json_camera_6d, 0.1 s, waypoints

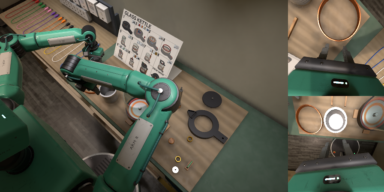R -244 -28 885, 12 40 91, 88 38 -28, 44. L -288 -185 1116, 0 68 74, -96 -20 19, 46. Base. Camera 916, -6 -51 -86
{"right": {"position": [-0.244, -0.028, 0.885], "rotation": [0.461, -0.834, 0.302, 0.879, 0.382, -0.285], "gripper": 0.044}, "left": {"position": [-0.288, -0.185, 1.116], "rotation": [-0.280, 0.708, -0.649, -0.960, -0.204, 0.192], "gripper": 0.046}, "base": [0.000, 0.000, 0.000]}

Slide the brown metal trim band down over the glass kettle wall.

{"right": {"position": [-0.281, -0.043, 0.917], "rotation": [0.382, -0.875, 0.299, 0.917, 0.317, -0.243], "gripper": 0.049}, "left": {"position": [-0.288, -0.184, 1.115], "rotation": [-0.280, 0.707, -0.649, -0.960, -0.204, 0.192], "gripper": 0.047}, "base": [0.000, 0.000, 0.000]}
